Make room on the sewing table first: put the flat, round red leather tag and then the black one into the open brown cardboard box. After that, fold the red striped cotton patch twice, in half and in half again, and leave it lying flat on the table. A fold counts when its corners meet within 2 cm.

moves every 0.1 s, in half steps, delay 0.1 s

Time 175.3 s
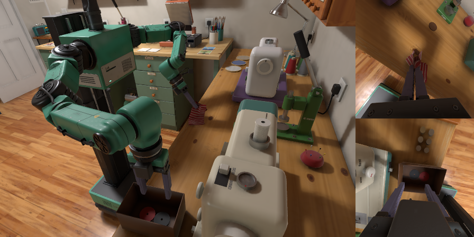C534 R480611329500600500403500526056e418558365 L516629464554582480526461412003e495553543

hold
hold
hold
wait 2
L505506514488486507500
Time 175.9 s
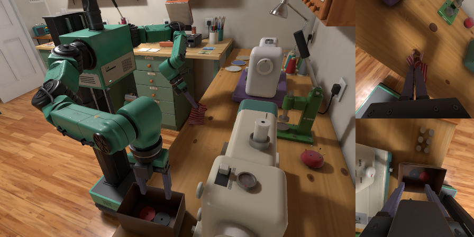C534 R480611329500600500403500526056e418558365 L517629464554582480526461412003e496553542

L509512526477472513500
L511514529471466517500
L509514528471466517500
L507516526475468515500
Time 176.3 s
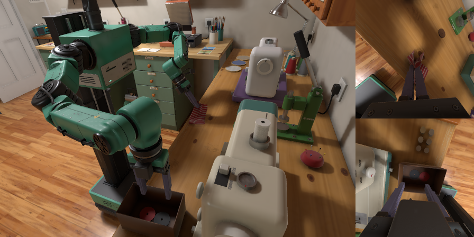C534 R480611329500600500403500526056e418558365 L519632469549584476550450430003e491555551

L503518524477470513500
L499522520482474511500
L495524518486478509500
L493524518488480509500
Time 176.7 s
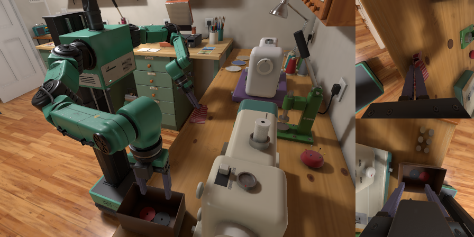C534 R480611329500600500403500526056e418558365 L519637474547584474567446449003e487557555

L491522516490480508500
L494514510
hold
L498500502500500500500
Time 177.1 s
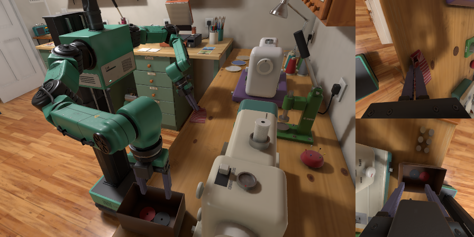C534 R480611329500600500403500526056e418558365 L518640476547585475573447457003e486558556

hold
L498498500500500500508
L498496500
L498492502500500500520
L498490502
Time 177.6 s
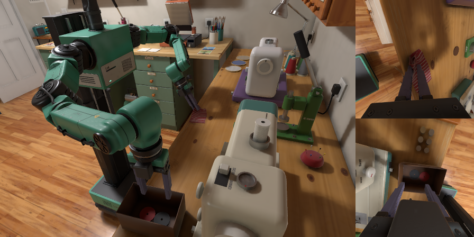C534 R480611329500600500403500526056e418558365 L518639476546585475573447457023e486558557

L496488502
L486474509
L479460513500502500504
L480458507504512502500
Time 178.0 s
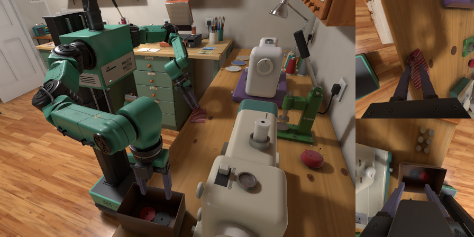C534 R480611329500600500403500526056e418558365 L516634477546585474573447457027e484556560

L486468499510524506505
L496482492516536507500e510482490
L503494488520546509504e517486483
L505498484522550509500
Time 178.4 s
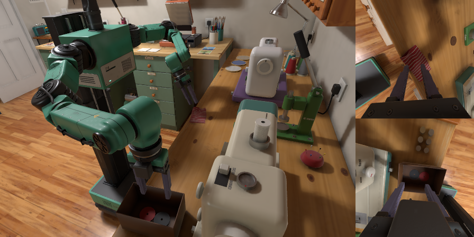C534 R480611329500600500403500526056e418558365 L514630475535590474562457434036e485553559

L505498484522550509505
L505496484520550509500
L505496484521550511505
L507498486523550511500
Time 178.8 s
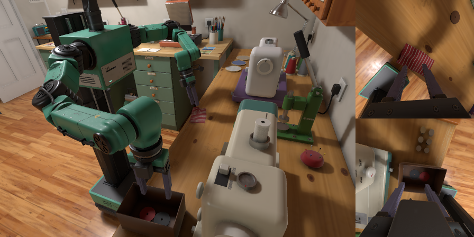C534 R480611329500600500403500526056e418558365 L516629472519596479535474410046e490552552

L507498486522550509505
L507498486520550509500
L507498488520550509505
L508496490522550509500
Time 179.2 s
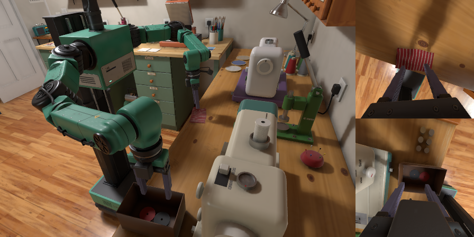C534 R480611329500600500403500526056e418558365 L518629468505599491500491400056e496552541

L508496490520546507500
L504498494512528505500
L500498498
L498498502
